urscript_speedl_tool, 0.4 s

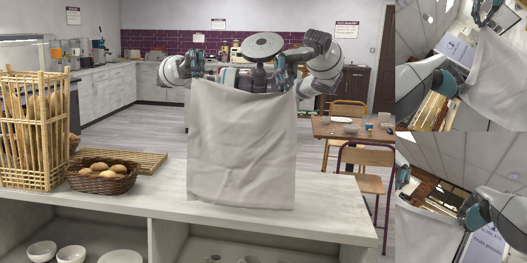R 5 171 1348, 10 47 -88, 5 -88 -47, 0, tips 21 55 150, 30 67 153, 6 68 152. L 292 193 1266, -13 81 -57, 83 41 39, 0, tips 20 -51 153, 30 -68 156, 6 -65 155. Camera 1599, 0 27 96, 100 -1 0

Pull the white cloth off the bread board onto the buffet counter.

speedl(in_tool([0.000, 0.000, 0.000, 0.00, 0.00, 0.00]), a=5) # right
rq_move(255) # right
set_thumb([0.000, 0.000, 0.000]) # right
set_index([0.000, 0.000, 0.000]) # right
set_middle([0.000, 0.000, 0.000]) # right
speedl(in_tool([0.000, 0.000, 0.000, 0.00, 0.00, 0.00]), a=5) # left
rq_move(254) # left
set_thumb([0.000, 0.000, 0.000]) # left
set_index([0.000, 0.000, 0.000]) # left
set_middle([0.000, 0.000, 0.000]) # left
